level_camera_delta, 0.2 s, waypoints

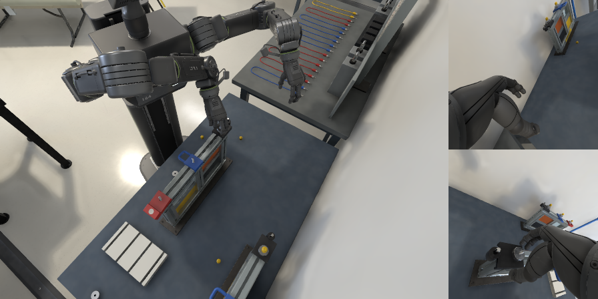R 0 684 511, 0 100 0, 42 0 -91, 49, tips 12 9 104, 20 70 105, 5 70 105, -8 34 56, -18 33 49. L 239 622 607, 0 100 0, -43 0 90, 62, tips 13 -2 104, 20 -76 105, 5 -77 105, -8 -33 56, -18 -33 50. Base. Camera 965, 2 86 51, 100 -2 0

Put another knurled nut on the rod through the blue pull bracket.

R543490480510451508500t500500500i500501500m500501500r500501499l500500500 L500500500500500500500t500501500m500500500r500500500l500500500 B500500500
